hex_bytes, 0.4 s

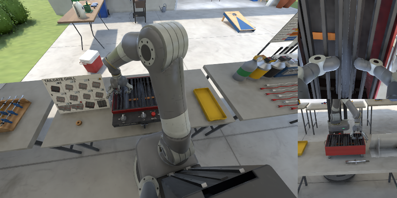R -204 614 489, 0 100 0, -99 0 -13, 25, tips 0 -26 158, 30 115 165, 0 22 160, -30 112 167. Base. Head -15 55. Camera 774, 0 82 57, 100 0 0

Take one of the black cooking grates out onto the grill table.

7FF8007DC800800800F028008297E18007D281C8007D17E68007F080A800800800800800
